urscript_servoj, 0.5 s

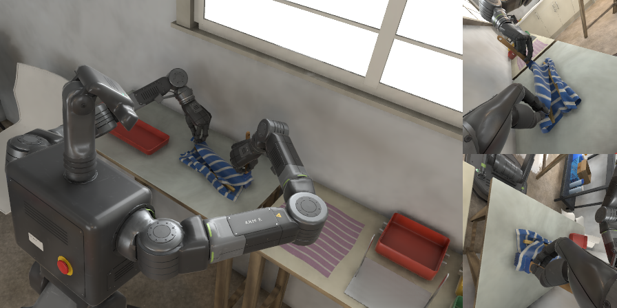R joints 97 39 -84 88 107 -69 -102, 571 -112 862, 55 13 -83, -65 68 -32, 0, tips 25 43 122, 23 59 126, 6 49 123, -11 44 56, -22 41 50. L joints 79 21 -46 54 92 -92 -70, 614 127 833, 0 -7 -100, 10 99 -7, 0, tips 13 -46 124, 25 -52 126, 7 -56 128, -10 -43 56, -22 -42 51. Torso joints 181. Base. Camera -319 -608 1757, 65 41 -64, 58 -81 7
servoj([1.6968, 0.6785, -1.4652, 1.5366, 1.8699, -1.2100, -1.7735]) # right
rq_move(255) # right
set_thumb([0.025, 0.043, 0.122]) # right
set_index([0.023, 0.059, 0.126]) # right
set_middle([0.006, 0.049, 0.123]) # right
set_ring([-0.011, 0.044, 0.056]) # right
set_little([-0.022, 0.041, 0.050]) # right
servoj([1.3787, 0.3747, -0.8066, 0.9456, 1.5999, -1.6008, -1.2171]) # left
rq_move(255) # left
set_thumb([0.013, -0.046, 0.124]) # left
set_index([0.025, -0.052, 0.126]) # left
set_middle([0.007, -0.056, 0.128]) # left
set_ring([-0.010, -0.043, 0.056]) # left
set_little([-0.022, -0.042, 0.051]) # left
set_torso([0.181])
set_base([0.000, 0.000, 0.0000])

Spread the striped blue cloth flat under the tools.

servoj([1.6859, 0.6810, -1.4670, 1.5387, 1.8631, -1.2033, -1.7771]) # right
set_thumb([0.021, 0.074, 0.103]) # right
set_index([0.020, 0.037, 0.117]) # right
set_middle([0.005, 0.040, 0.117]) # right
set_ring([-0.011, 0.044, 0.055]) # right
set_little([-0.021, 0.041, 0.051]) # right
servoj([1.3806, 0.3727, -0.8070, 0.9387, 1.5996, -1.6018, -1.2209]) # left
set_thumb([0.020, -0.083, 0.101]) # left
set_index([0.017, -0.028, 0.114]) # left
set_middle([0.004, -0.030, 0.112]) # left
set_ring([-0.010, -0.042, 0.056]) # left
